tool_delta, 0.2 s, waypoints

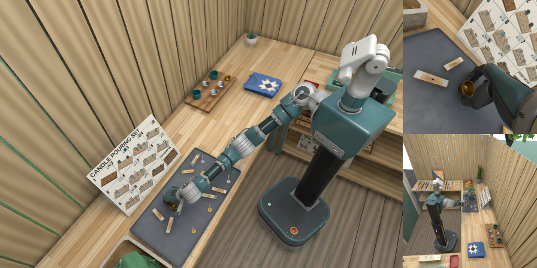R -205 1156 462, 1 100 -1, -91 1 41, 42, tips 15 18 125, 24 75 125, 6 75 125, -10 40 66, -21 39 60. Base. Camera 1187, -5 79 61, 100 6 0

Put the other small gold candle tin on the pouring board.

R500500500500500500492t500504500i500495500m500495500l499500499 B500500500
